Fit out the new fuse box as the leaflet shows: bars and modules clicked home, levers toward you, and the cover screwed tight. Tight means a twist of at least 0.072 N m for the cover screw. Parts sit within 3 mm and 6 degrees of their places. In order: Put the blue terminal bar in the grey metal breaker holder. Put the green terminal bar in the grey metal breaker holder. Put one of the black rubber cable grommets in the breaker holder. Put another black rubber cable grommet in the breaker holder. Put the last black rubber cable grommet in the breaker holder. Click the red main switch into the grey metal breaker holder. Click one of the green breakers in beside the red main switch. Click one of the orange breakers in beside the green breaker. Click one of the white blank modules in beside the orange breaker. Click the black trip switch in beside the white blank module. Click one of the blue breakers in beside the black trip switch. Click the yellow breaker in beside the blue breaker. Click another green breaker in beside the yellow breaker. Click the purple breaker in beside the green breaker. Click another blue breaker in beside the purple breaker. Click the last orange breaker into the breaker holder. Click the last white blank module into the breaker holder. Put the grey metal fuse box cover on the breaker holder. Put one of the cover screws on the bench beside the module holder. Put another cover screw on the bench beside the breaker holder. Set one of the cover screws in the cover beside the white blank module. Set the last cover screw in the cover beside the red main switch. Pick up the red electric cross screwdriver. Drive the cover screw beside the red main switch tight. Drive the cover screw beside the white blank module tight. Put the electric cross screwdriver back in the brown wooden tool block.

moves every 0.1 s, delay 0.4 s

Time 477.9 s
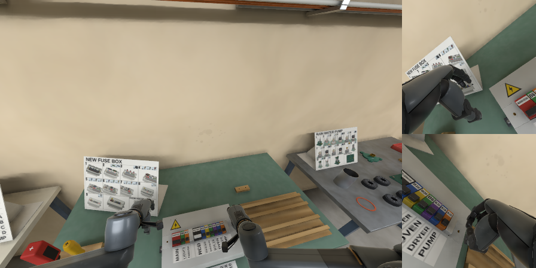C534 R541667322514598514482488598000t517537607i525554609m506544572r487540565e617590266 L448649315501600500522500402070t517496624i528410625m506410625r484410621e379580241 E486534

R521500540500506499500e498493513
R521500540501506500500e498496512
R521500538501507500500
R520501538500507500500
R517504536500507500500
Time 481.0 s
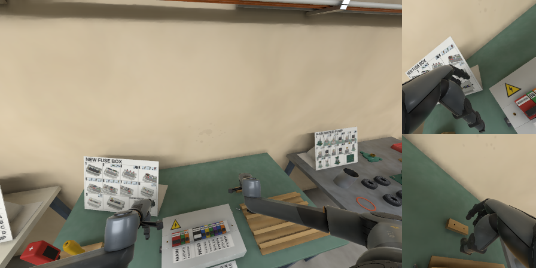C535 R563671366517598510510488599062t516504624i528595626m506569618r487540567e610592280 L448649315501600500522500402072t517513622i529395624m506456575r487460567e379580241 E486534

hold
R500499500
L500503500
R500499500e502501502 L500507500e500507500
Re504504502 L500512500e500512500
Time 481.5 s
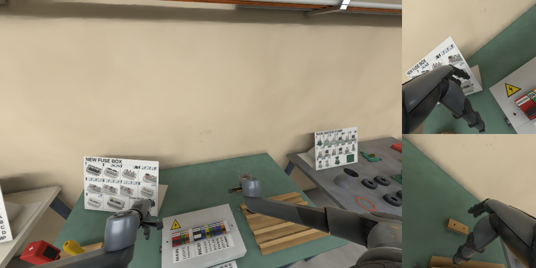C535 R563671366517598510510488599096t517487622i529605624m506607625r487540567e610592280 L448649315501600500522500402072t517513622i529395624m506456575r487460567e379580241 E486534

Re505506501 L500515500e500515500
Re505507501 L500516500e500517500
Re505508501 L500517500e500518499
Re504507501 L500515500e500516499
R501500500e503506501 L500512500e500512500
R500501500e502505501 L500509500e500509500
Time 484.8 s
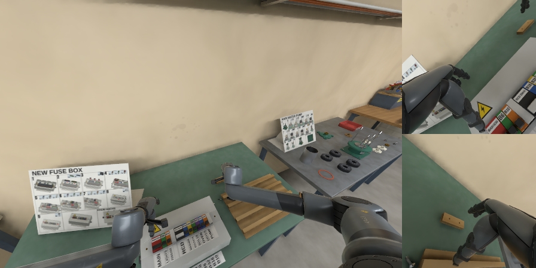C535 R536658374516598513493488599096t517487622i529605624m506607625r487540567e600595292 L452649317501600500518500402072t517513622i529395624m506456575r487460567e381582245 E486534

R485500502500498500500 L496500498500499500500 B500500491
R487500501500498500500 L496500497500499500500 B500500495
R490500501500498500500 L495500497500498500500
R492500501500498500500 L495500497
R494499501 L496500498500499500500
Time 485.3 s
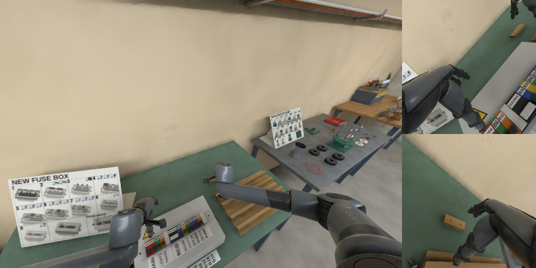C535 R525658375515598514487488598096t517487622i529605624m506607625r487540567e593597295 L451649316501600500519500402072t517513622i529395624m506456575r487460567e380581243 E486534

R495499500 L497500499
hold
hold
hold
R501499501499499503500t500504501i500496501m500496500 L508499505500501500500t500496501i499509501
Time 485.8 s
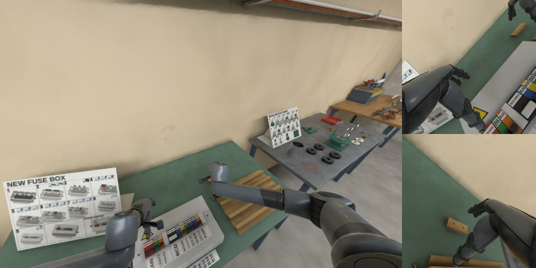C534 R521658376515598514484488598096t517487622i529605624m506607625r487540567e591598297 L449649315501600500521500402072t517513622i529395624m506456575r487460567e379580241 E486534

R501497503497498506500t500509502i499491501m500491500 L517498512t500491502i498514502
R502495506495496510500t500511502i499490501m500489500 L527498519500502500500t500489501i499515498
R504494508494495514500t500514501i499491499m500489500 L534497523500503500500t500488500i499512492
R504494509493494516500t500512500i499492499m500489500 L538497525500503500500t500489496i499511487e524513536
R505493508493494516500t500509500i499491500m500488500 L539497525500503500500t500487489i499511487e527510537
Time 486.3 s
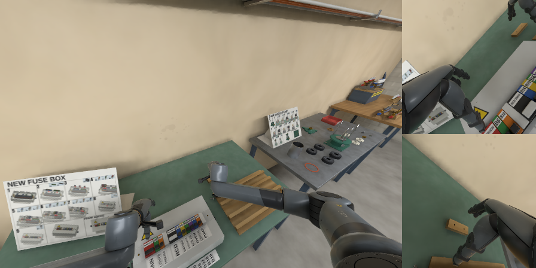C534 R521658376512598513483489598096t517489622i529601625m506605625r487540567e592597297 L451649316502600500520500402066t517511622i528400625m506456575r487460567e381582244 E486534

R504492508493494515500t500510500i499489500m500488500 L538497524501503500500t500487485i499511492e528509534
R503493508494495515500t500511500i499489500m500488500 L537497524501503500500t500490488i499511496
R502494508494495515500t500510500i499490500m500488500 L538499523500504500500t500490494i499510499
R503494508493494515500t500509500i499488500m500487500 L539500523500504500500t500490498i499511500
R503493508493494515500t500509500i499489500m500489500 L541502524501505500500t500488499i499505500e534503526
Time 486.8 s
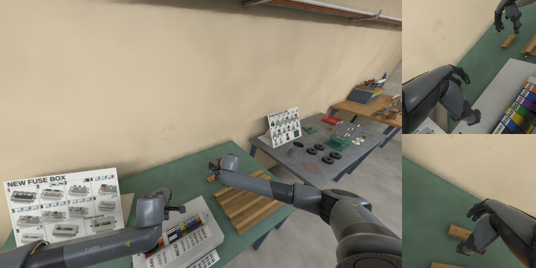C535 R522655380485599501475495597063t517507624i527586625m506586625r487540567e598591296 L469647329501600500515500401035t517490617i527422611m506456575r487460567e394589262 E486534

R504494509493495515500t500510500i499493500m500494500 L541503524501505499500i499504500e535500524
R503495509493495515500t500501499i500497499m500498499 L541502523500505499500t500493500i500502500
R502494508493495515500t500502499i500497499m500498499r500500498 L539503522500505500500t501504500i500504499r500500499
R502494507493494515500i500499500m500499500r500500501 L535508520501504500500t501497497i499510495m500500498r500500497
R502494507493494515500t500504500i500499500m500499500r500500499 L531513517t500500499i500499500m500501500r500500499
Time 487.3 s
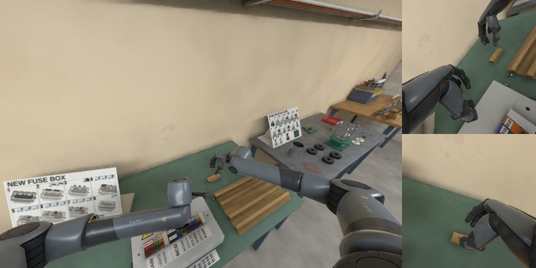C535 R522652384460591486466499594030t517522624i525568625m506568625r487540567e599584299 L490647342501600500508500400012t517474608i525436609m506456575r487460567e412591277 E486534

R501495506494495513500t500503500r500500499 L525517515501501499500t499497500i500497501m500500501r500500501
R500497504496496509500r500500497 L519520512t500500501i500498501m500500501r500500501e525503504
R499498501i500501500r500500501 L512522508t500499501i500498501r500500501e518504501
L505523503e512506498
R500499499500500500500 L501523500e507508496
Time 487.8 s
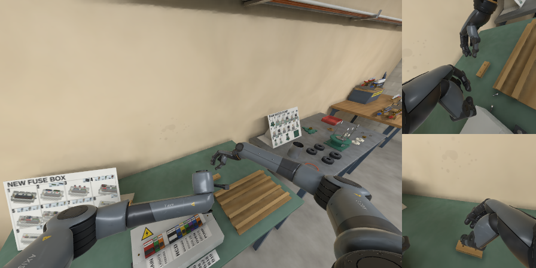C535 R523649389439574471457500590023t517526623i525565625m506566624r487540566e592589302 L509652352501600500501500400005t518470606i525442607m506456574r487460565e431593284 E486534

L500521499
L499518500
L499513501
L499507500
R500500500
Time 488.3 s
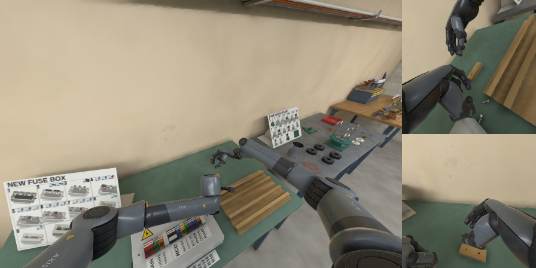C534 R523648389436569468455499589022t517527623i525566624m506566624r487540567e590590303 L514664355501600500501500400006t517469607i525438609m506456575r487460567e438596283 E486534

hold
hold
L500500500
hold
hold
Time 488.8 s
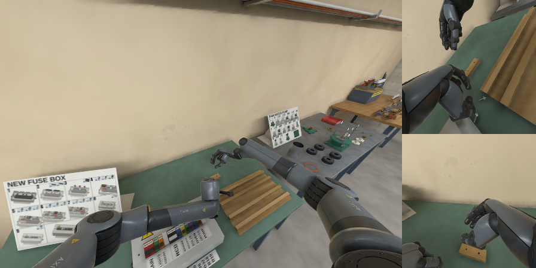C535 R523648389436569468455500589022t517527623i525566624m506566624r487540567e590590303 L514669355502600500501500400006t517469607i525438609m506456575r487460567e439598282 E486534

L501500499
hold
L500500499
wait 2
L499503500
L499508500
L499513499
L499516499
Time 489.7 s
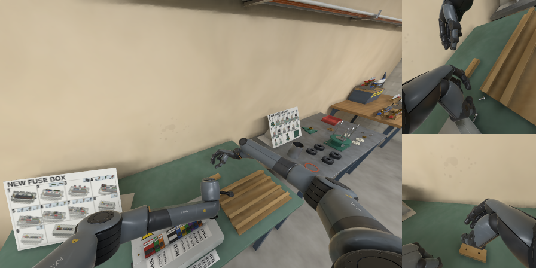C535 R523648389436569468455500589022t517527623i525566624m506566624r487540567e590590303 L514669355502600500501500400006t517469607i525438609m506456575r487460567e439598282 E486534

L499516499
L499514499
L499511500
L500509500
L500507500
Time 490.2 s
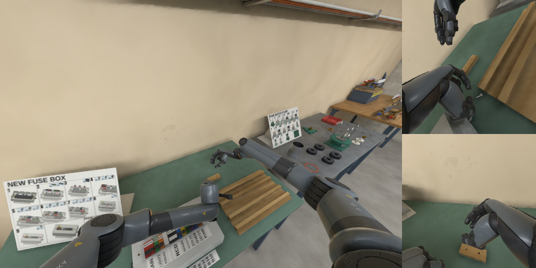C535 R523648389436569468455500589022t517527623i525566624m506566624r487540567e590590303 L514675355502600500501500400006t517469607i525438609m506456575r487460567e441600281 E486534

L500505500
hold
hold
hold
hold
